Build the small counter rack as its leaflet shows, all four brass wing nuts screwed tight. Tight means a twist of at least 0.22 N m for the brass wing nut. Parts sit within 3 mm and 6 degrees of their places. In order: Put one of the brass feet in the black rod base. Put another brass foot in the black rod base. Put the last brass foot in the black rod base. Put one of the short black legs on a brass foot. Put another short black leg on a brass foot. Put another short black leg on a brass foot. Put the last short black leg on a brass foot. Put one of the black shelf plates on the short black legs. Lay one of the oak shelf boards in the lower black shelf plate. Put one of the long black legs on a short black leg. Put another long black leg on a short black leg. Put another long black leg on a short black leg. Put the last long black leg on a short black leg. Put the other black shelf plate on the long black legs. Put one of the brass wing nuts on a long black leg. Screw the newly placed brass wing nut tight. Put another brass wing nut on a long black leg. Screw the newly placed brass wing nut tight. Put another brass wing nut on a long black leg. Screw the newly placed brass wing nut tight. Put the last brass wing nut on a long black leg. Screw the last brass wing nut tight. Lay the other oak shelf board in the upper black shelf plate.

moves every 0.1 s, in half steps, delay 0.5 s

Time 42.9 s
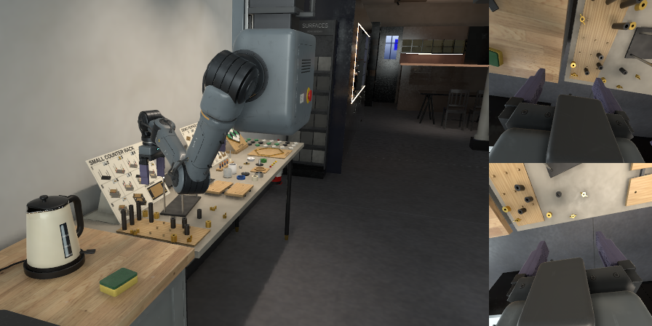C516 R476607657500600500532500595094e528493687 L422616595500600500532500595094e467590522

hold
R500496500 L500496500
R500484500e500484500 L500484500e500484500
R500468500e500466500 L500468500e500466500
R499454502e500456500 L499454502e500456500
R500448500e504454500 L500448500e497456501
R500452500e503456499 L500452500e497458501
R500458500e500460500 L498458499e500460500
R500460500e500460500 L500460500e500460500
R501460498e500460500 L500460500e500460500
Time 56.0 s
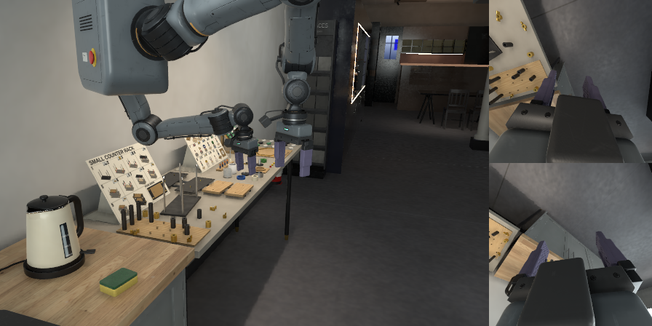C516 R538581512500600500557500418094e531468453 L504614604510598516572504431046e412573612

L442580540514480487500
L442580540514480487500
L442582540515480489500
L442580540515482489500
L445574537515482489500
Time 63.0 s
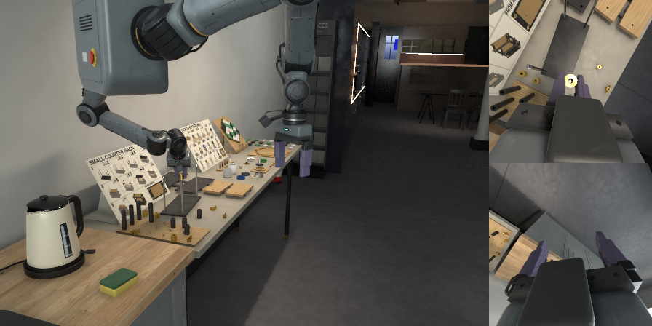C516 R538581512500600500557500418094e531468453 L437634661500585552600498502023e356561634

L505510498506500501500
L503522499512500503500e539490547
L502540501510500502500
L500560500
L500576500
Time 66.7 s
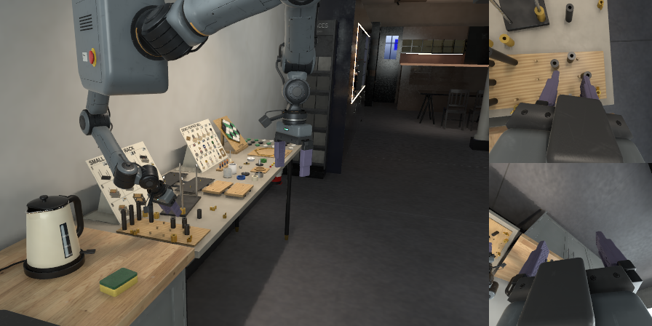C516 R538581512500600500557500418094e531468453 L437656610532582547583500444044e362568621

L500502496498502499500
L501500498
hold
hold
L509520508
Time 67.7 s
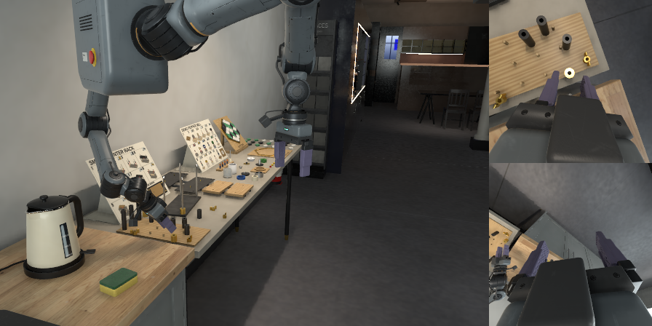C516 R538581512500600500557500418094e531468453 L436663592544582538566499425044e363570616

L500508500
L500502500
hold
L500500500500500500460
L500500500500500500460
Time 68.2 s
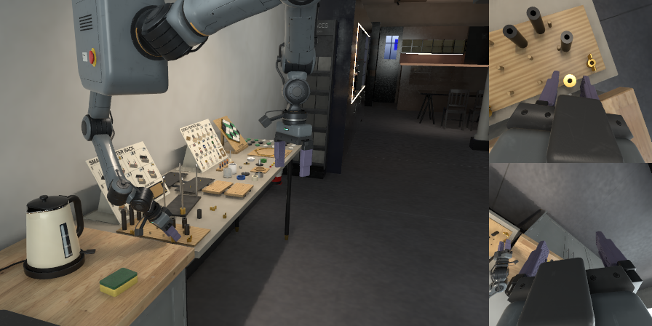C516 R538581512500600500557500418094e531468453 L440673595543582538566500425044e367572614

L500500500500500500460
hold
L500500500500500500472
hold
hold
hold
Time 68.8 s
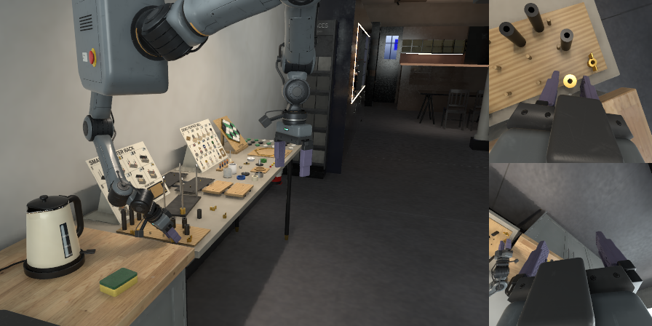C516 R538581512500600500557500418094e531468453 L440675595543582538566499425043e368573614

L501472507
L506446522500498500500
L512442553503486499500
L521448578503476499500
L524454591503472499500e501486539
L523456599503472499500e504486541
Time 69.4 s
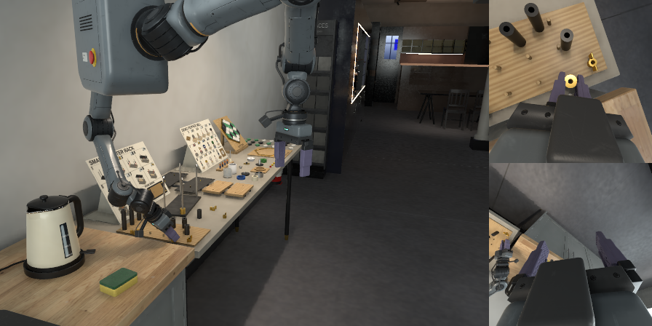C516 R538581512500600500557500418094e531468453 L440674595543582538566500425022e368573614

L523458599503472499500e503486538
L524456597501472498500
L525456595500472500500
L523458594502472501500
L522460596503474499500
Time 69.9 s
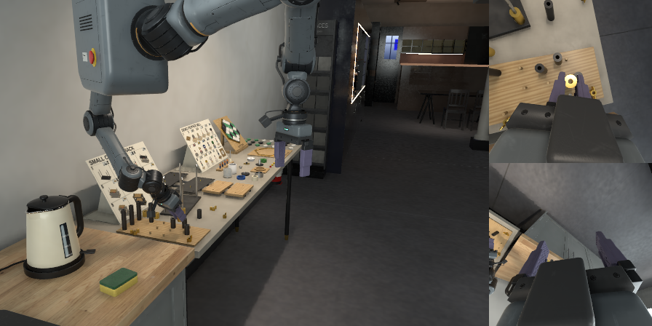C516 R538581512500600500557500418094e531468453 L444659614536581545578500438022e365569623

L518462597503472499500
L508462599503472499500
L498462601503472499500
L483464601502472501500e487488514
L471468599500472500500e482490507
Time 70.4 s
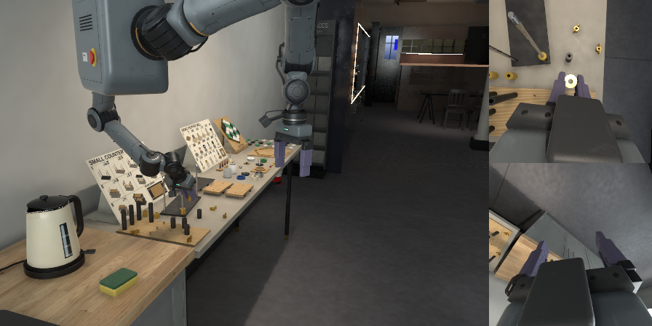C516 R538581512500600500557500418094e531468453 L451647640523581554592500461022e367565632

L461472596501472498500
L453476595503472499500
L451476594503472499500
L451476594503472499500
L452476593502472501500
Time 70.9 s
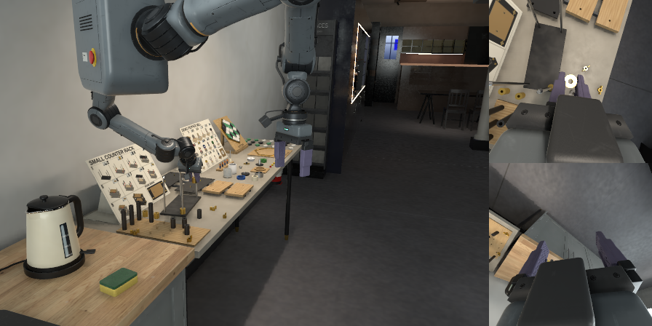C516 R538581512500600500557500418094e531468453 L450637668508580560599500487022e366563636

L454476593502472501500
L456476592503474499500
L457478586503476499500
L465492566502480501500
L480506542500488500500
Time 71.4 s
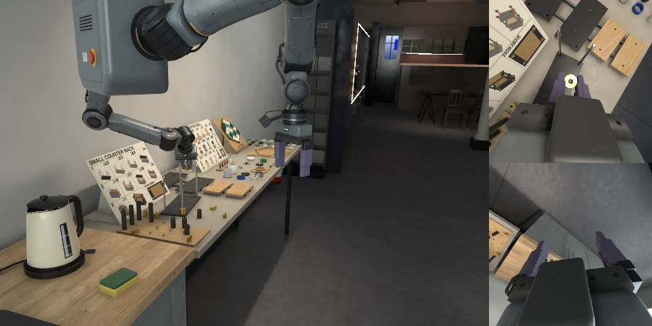C516 R538581512500600500557500418094e531468453 L437631694492579561599499513022e361563633

L492510518500494500500
L498508506
L499504502
hold
hold
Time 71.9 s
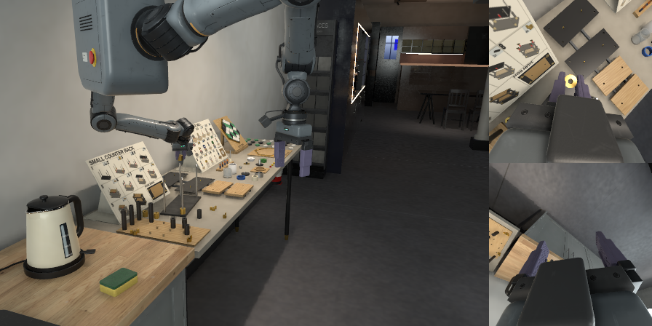C516 R538581512500600500557500418094e531468453 L426627716479578558594499535022e367565633

hold
L500502500
L500506500498500499500
L501510498
L501510498
L500510500
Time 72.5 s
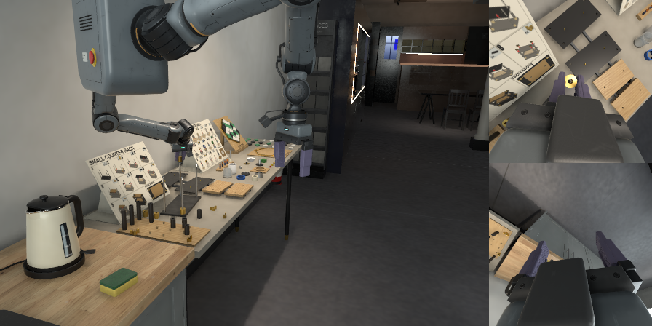C516 R538581512500600500557500418094e531468453 L425628718478578558593499536022e369566633

L500510500
L501510498
L501512498
L499512497
L499512497
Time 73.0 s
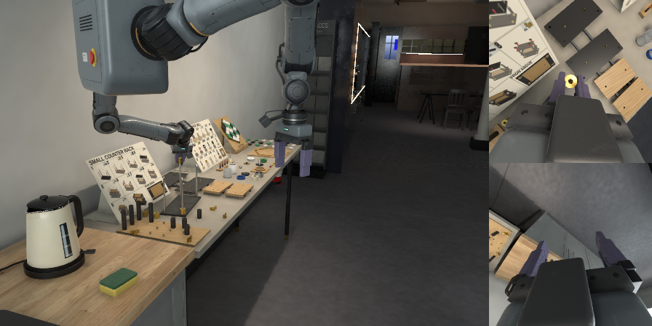C516 R538581512500600500557500418094e531468453 L425630717479579558593499536022e370567632

L500512496
L502506496498500499500
hold
L500502496
hold
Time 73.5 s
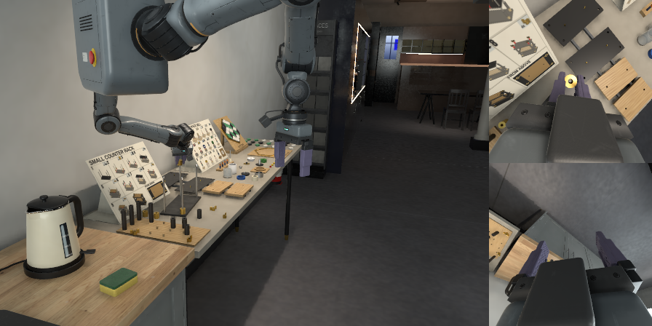C516 R538581512500600500557500418094e531468453 L425633718479579558593499536022e371567631

L500504496
L501514498492500499500
L501528498488500497500
L498548499490500498500
L498566499e528506497
L498578499e532504503
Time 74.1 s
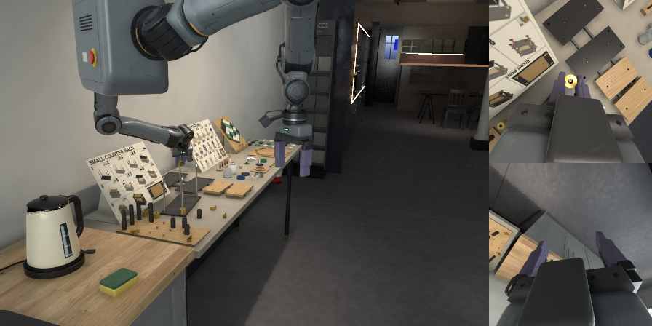C516 R538581512500600500557500418094e531468453 L425634718479579558593498536022e371568631

L498582499
L501584498
L500582500
L500574500
L500562500
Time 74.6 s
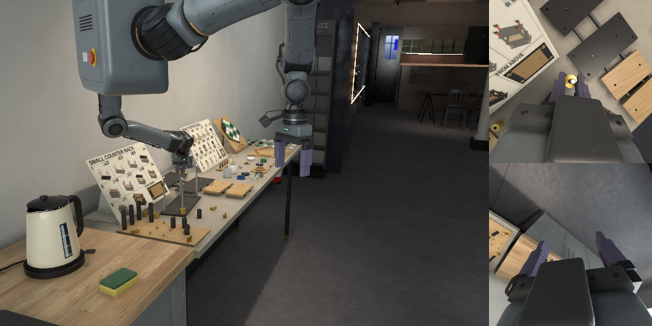C516 R538581512500600500557500418094e531468453 L425647718480583553593499536022e377570628

L500542500
L500522500500500500516
L500508500
hold
hold
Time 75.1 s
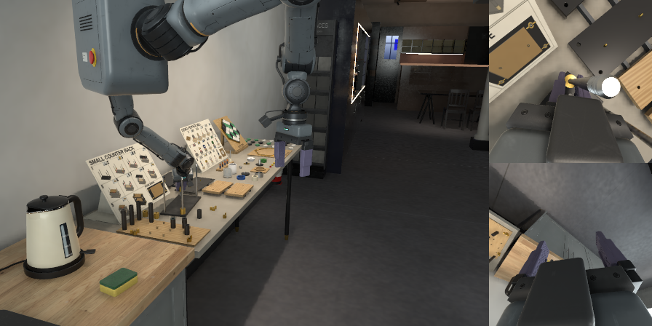C516 R538581512500600500557500418094e531468453 L425669718480583553593499536022e392570631

hold
hold
hold
hold
L506484481
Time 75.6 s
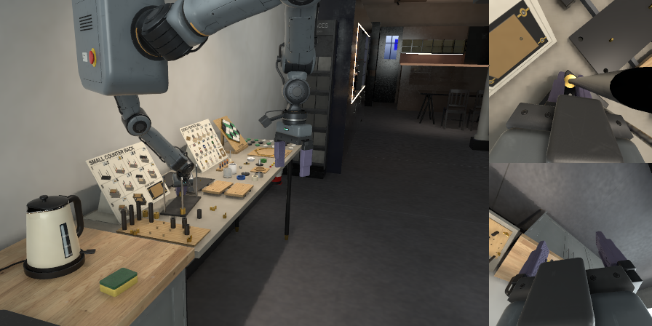C516 R538581512500600500557500418094e531468453 L426673718480583553593499536032e399569633

L512464462500498500497
L510448450500498500507
L509432454502496501500e432510471
L501418457502490501500e435502483
L495408461500486500500e441496495
L492406462500484500500e446488510
L490406463499484502500
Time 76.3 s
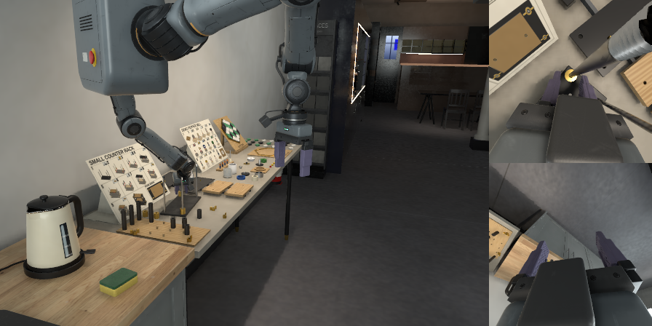C516 R538581512500600500557500418094e531468453 L427669714480583552593499537038e393571629

L489408460499482502500
L488412456500482500500
L486422442500482500500
L480436429499482502500
L475456415499480502500
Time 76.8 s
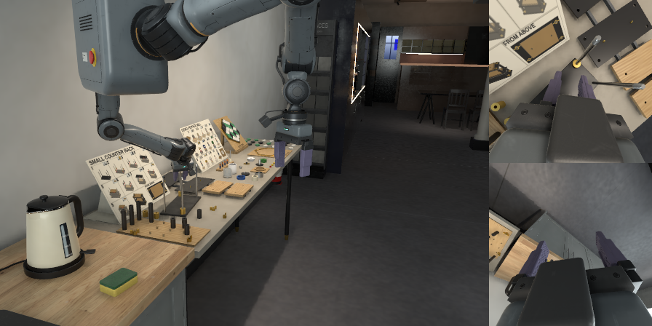C516 R538581512500600500557500418094e531468453 L427647702475582551589499545035e375571624

L471476405499480502500
L471490399499482502500
L472500401499482502500
L475522407499480502500
L477546416499478502500
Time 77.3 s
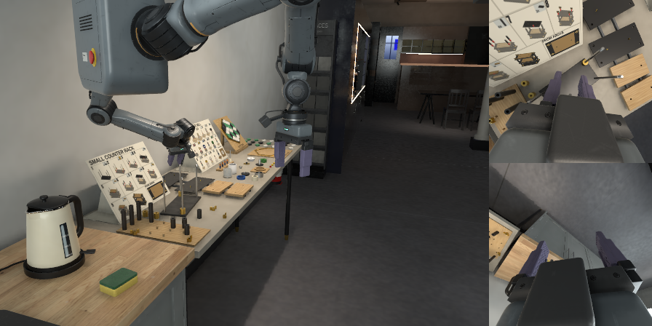C516 R538581512500600500557500418094e531468453 L423625687468582547581499558035e363558642

L483572438500480500500
L489590465500482500500
L494598482500482500500
L501598494500484500500
L501596498500486500500
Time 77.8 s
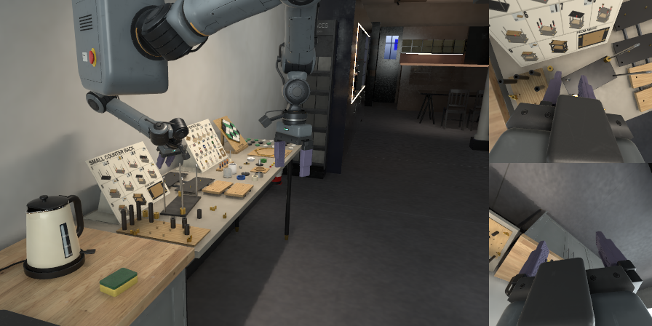C516 R538582512500600500557500418094e531468453 L416623661459582540570499572035e360550651

L501590498501486498500
L499570497501490498500
L500548500500494500500
L499526502
L502512501501498498500
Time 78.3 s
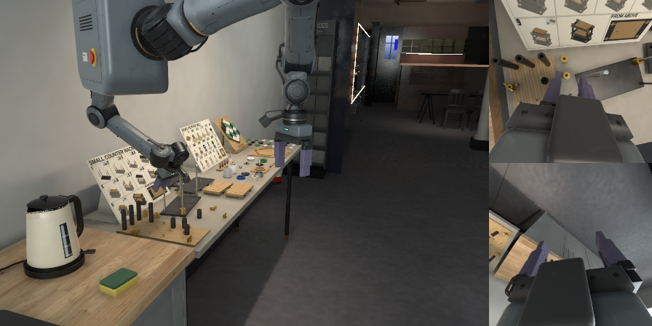C516 R538581512500600500557500418094e531468454 L413647652452582532556500583035e366564634

hold
hold
L502500501
hold
L499504502
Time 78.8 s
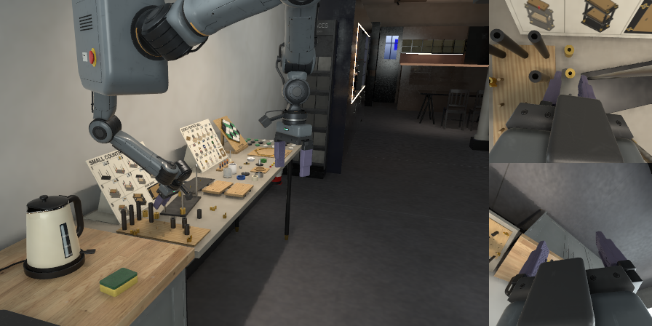C516 R538581512500600500557500418094e531468454 L413664651449582528548500588035e374573617

L490520509
L479538513
L478544510
L484542506
L492530503
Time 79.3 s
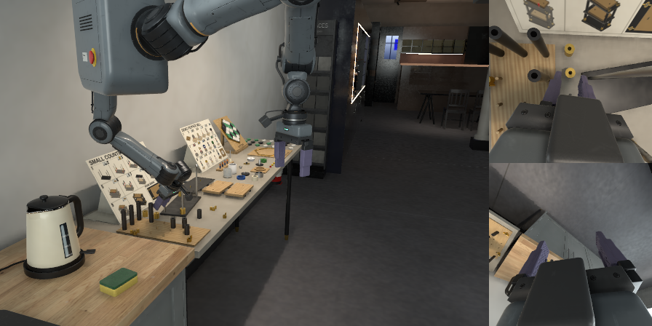C516 R538581512500600500557500418094e531468453 L413665651450582528548499588035e374573616

L497518501
hold
hold
hold
L500500500500500500465
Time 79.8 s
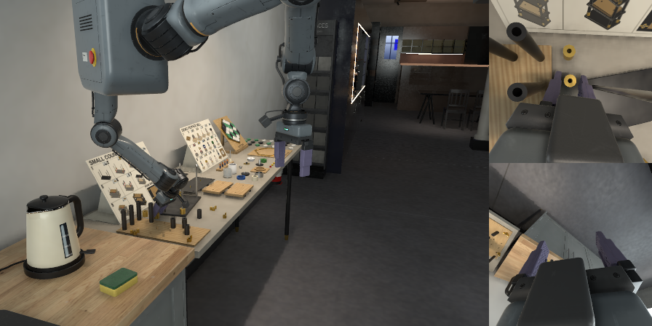C516 R538581512500600500557500418094e531468453 L409675653449582528548500588035e377575610

hold
hold
hold
hold
hold
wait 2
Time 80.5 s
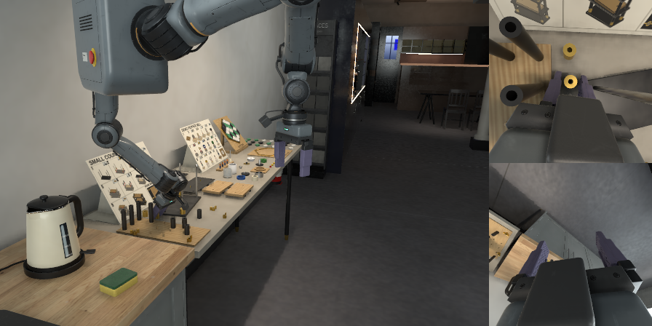C516 R538581512500600500557500418094e531468453 L408676654450582528548499588035e379576608

L500470500
L500438500500502500500
L498416504500514500500e434472563
L503402503497524501500e428456591
L501394503495528502500
L500394504495530502500
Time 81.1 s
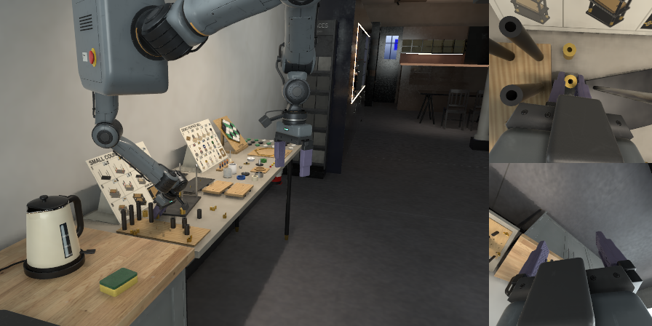C516 R538581512500600500557500418094e531468453 L409676653450582528548500588023e379576608

L500394504497530503500
L503396508497530503500
L514408528497532503500
L528430547497530503500
L532464548497524503500
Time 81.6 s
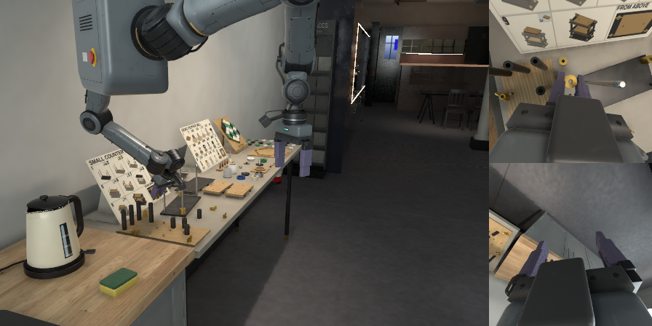C516 R538581512500600500557500418094e531468453 L410650654456583535563501577023e362566627

L526496537497516501500
L512510518
L504508506
L501504503
hold
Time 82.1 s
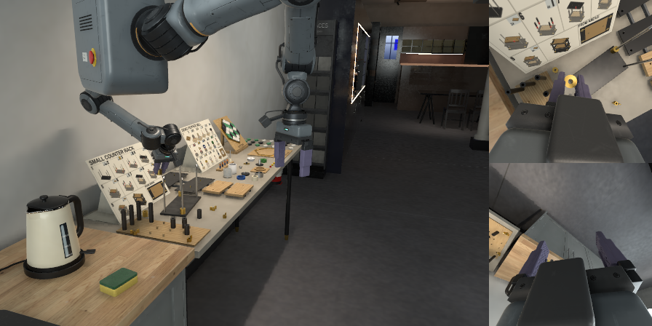C516 R538582512500600500557500418094e531468453 L414627661466583544583504556023e355550647

hold
hold
L500502500
L502506501
L504508502
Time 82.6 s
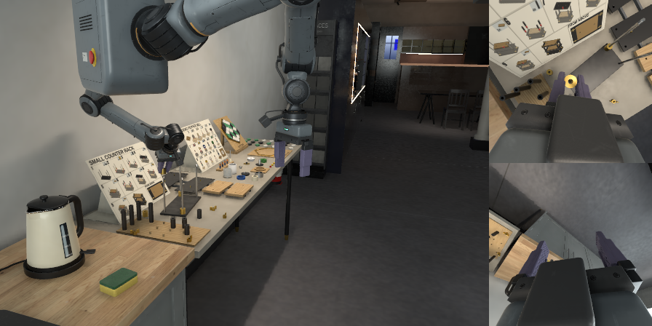C516 R538581512500600500557500418094e531468453 L416629665468584544585505552023e356552645

L502508501
L500510500
L500512500
L502510501
L502510501
L504510502
L503510503
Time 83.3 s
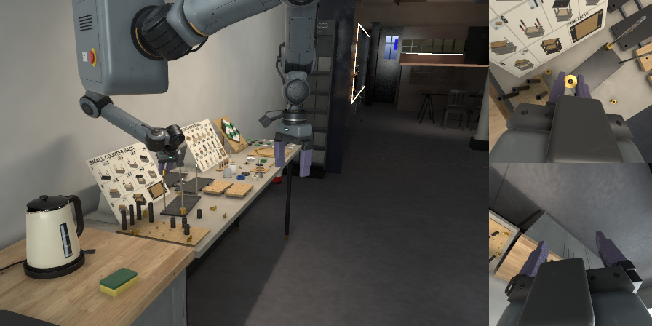C516 R538581512500600500557500418094e531468453 L416630665468584545585505552023e356554644

L503508503
L503504503
hold
L503500503
hold
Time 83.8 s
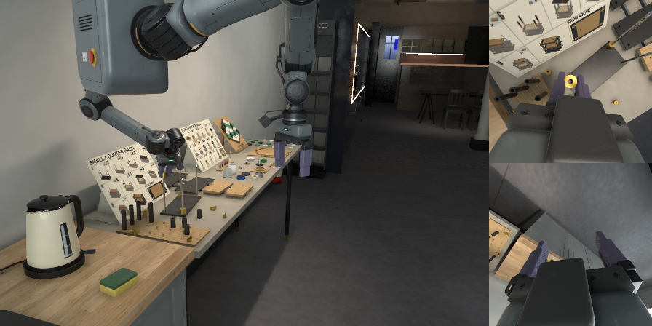C516 R538582512500600500557500418094e531468453 L416633665467584544585506552023e357555642

L503502503503502497500
L502512501509502495500
L502526501511500494500
L502546501507500494500
L502564501
L504576502
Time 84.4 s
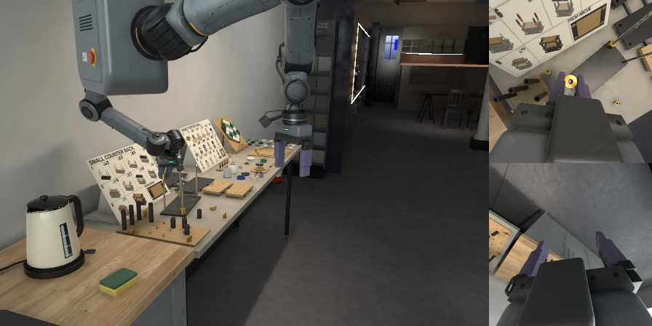C516 R538582512500600500557500418094e531468453 L416635665468584544585505552023e357556641

L502582501
L502584501
L504580500500500500500
L503574499
L503562499
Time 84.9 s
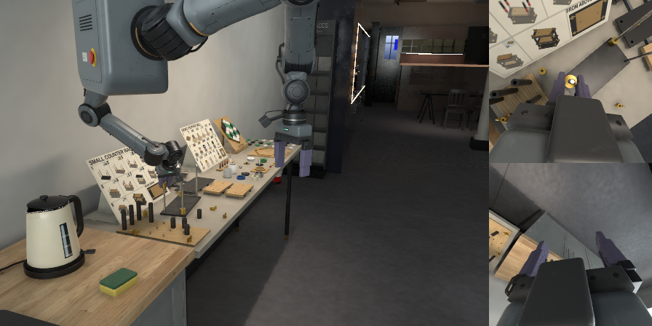C516 R538582512500600500557500418094e531468453 L416649665471582549585500552023e359563631

L503542499
L501522498500500500515e510504498
hold
hold
hold
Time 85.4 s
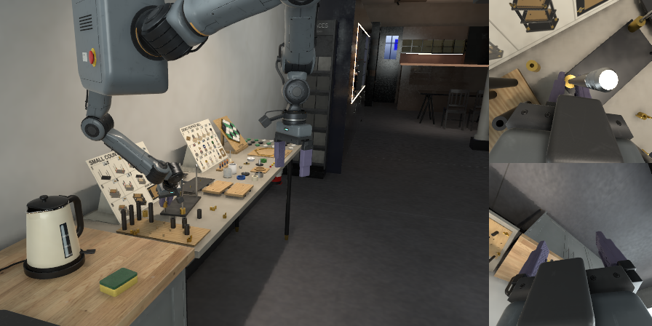C516 R538581512500600500557500418094e531468454 L416669665470582549585500552023e366571618

hold
hold
hold
hold
L511482485
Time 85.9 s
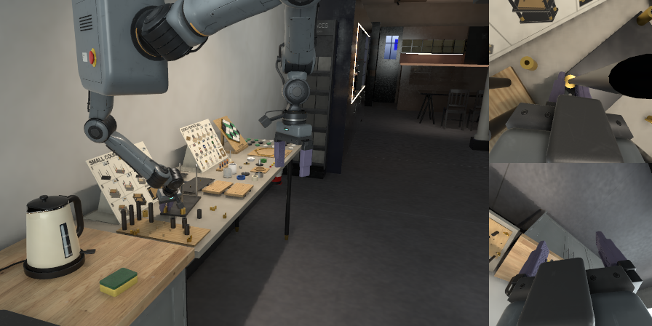C516 R538581512500600500557500418094e531468453 L416673664470582549585500552030e370572616

L522460468500500500506
L525440463
L520426469498502499500
L512416483498504499500
L505414493498504499500
L502412501498504499500
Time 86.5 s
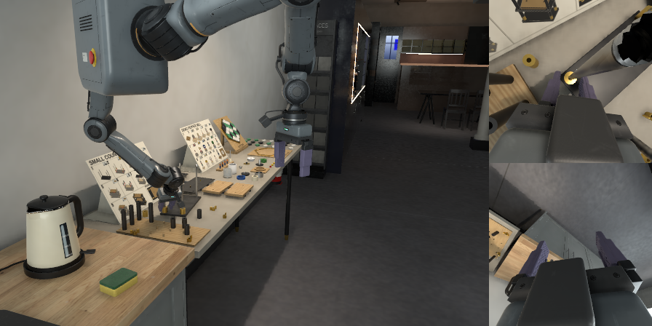C516 R538581512500600500557500418094e531468453 L418670662470582549586500552038e369572617

L499412502496504498500
L498414506496504500500e488440580
L499420508496504500500e486444564
L503440514496508500500e482464532
L504466515494514499500e476490496
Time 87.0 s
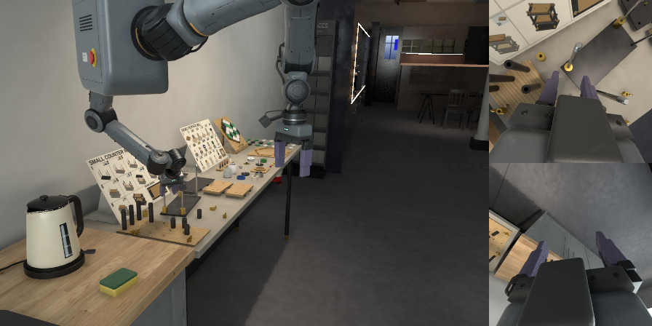C516 R538581512500600500557500418094e531468453 L422649656474583549587499549044e365565631

L506484516490520498500e468510467
L508490517490524498500e462528442
L509496519490526498500e463542413
L510500522490526498500
L510504524490526498500
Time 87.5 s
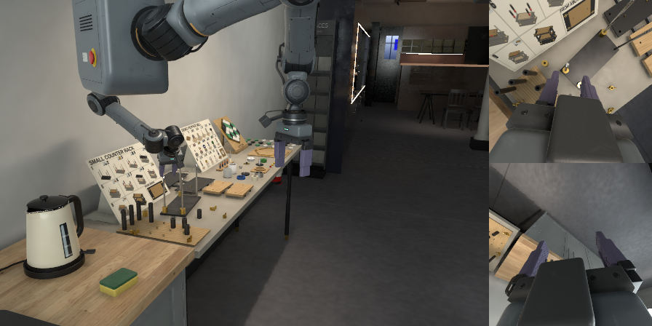C516 R538581512500600500557500418094e531468453 L422629658478585547590500543044e361552649

L504504526491526501500
L502504525491526501500
L506502527490526498500
L508504523490526498500
L508504523491526496500
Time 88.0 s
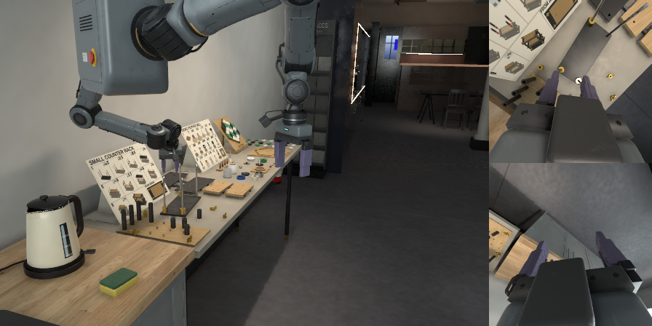C516 R538581512500600500557500418094e531468453 L425627663490591541598501521044e352561628

L508502521491526496500
L508504517490526498500
L508502521490528502500
L506502522491532505500
L504502521491534505500
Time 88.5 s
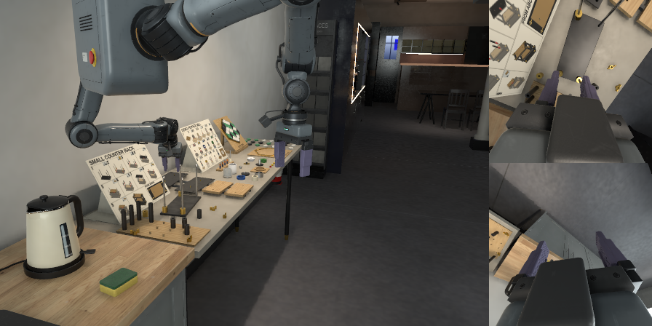C516 R538581512500600500557500418094e531468453 L425629670500594533600502496044e361572593

L504504517491534505500
L506502518491534505500
L504500517491536505500
L504500517493536506500
L502502516493534506500
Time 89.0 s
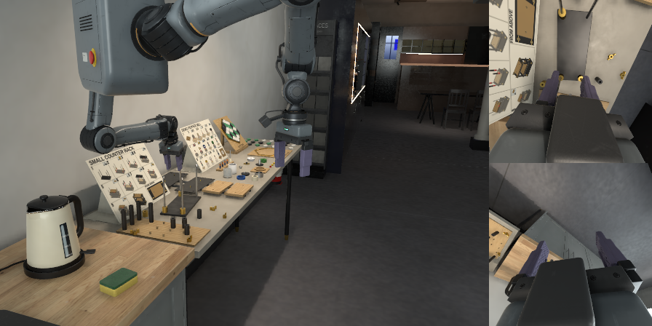C516 R538581512500600500557500418094e531468453 L427629676506597523595501469044e379576584

L502500516491534505500
L503500514491536505500
L501500513491536505500
L501500513493534506500
L503500512496534505500
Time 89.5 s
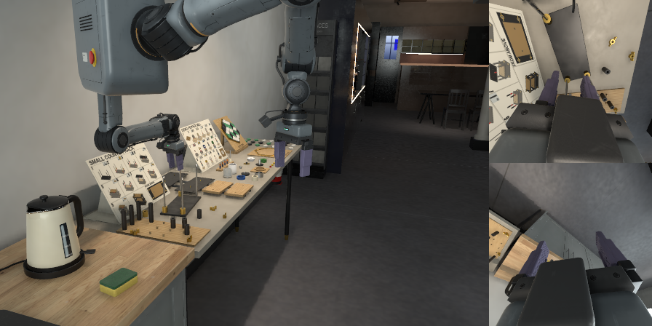C516 R538581512500600500557500418094e531468453 L428630680507599513579502439044e389577589

L502500510497536501500
L501500507500536500500
L502500505500536500500
L499502506500538500500
L501500507500538500500
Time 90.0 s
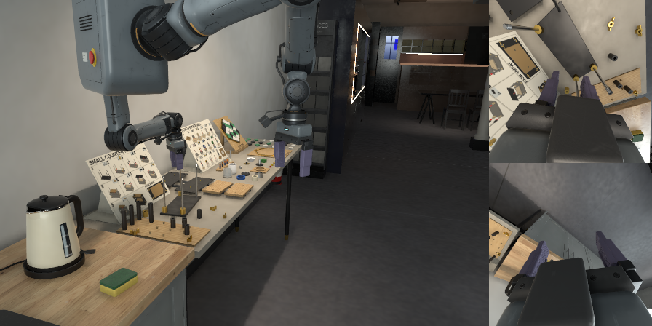C516 R538581512500600500557500418094e531468453 L428630684505600503554500416044e395578597

L502500505500536500500
L500500504500536500500
L500500504500536500500
L498500506500536500500
L496502505500536500500
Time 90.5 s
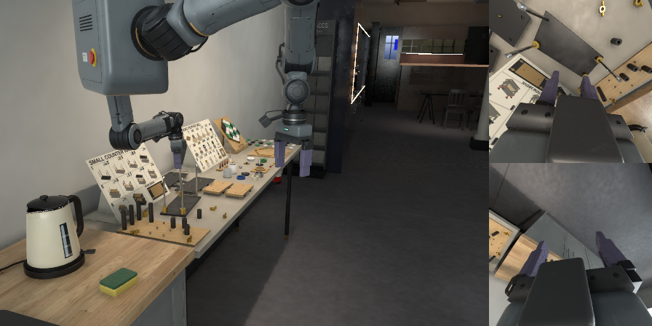C516 R538581512500600500557500418094e531468453 L429630686505600501521500402044e398577600

L495504502500536500500
L493504501499536497500
L492504503498536495500
L489506500496536494500
L487506499495536496500
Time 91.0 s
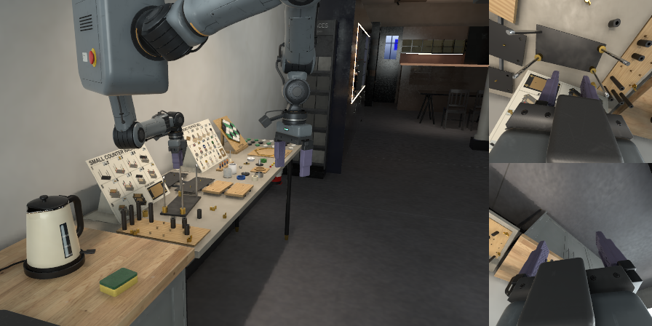C516 R538581512500600500557500418094e531468453 L428631688505600499483500402044e400577603

L487506501497536497500
L486506503498536495500
L485506500498536495500
L485508500497536497500
L482510501495536496500
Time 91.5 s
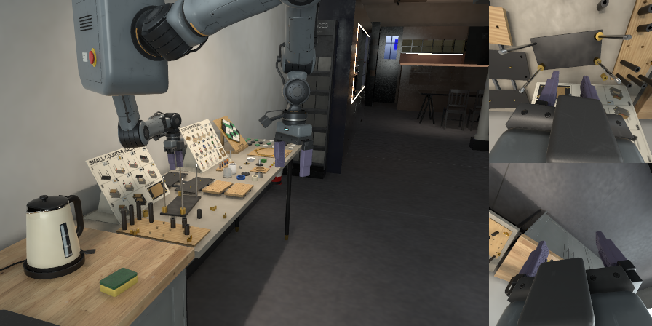C516 R538581512500600500557500418094e531468453 L426632688508600494450499413044e405576605

L480512500495536496500
L483512499493536497500
L481514498490534498500
L480516500491534496500
L479518498491536496500
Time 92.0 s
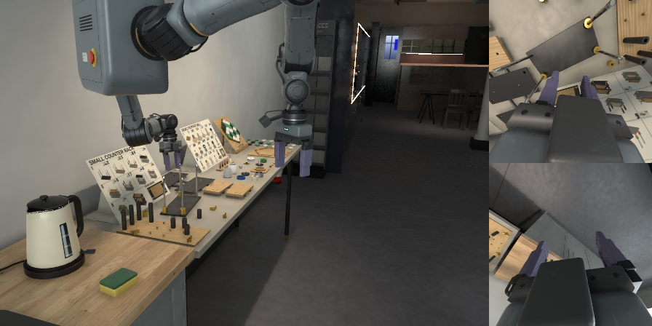C516 R538581512500600500557500418094e531468453 L422634688509599489425499433044e407575608

L478518500490536498500
L479518498490534498500
L479518493491534496500
L477522488491534496500
L473530476487532499500
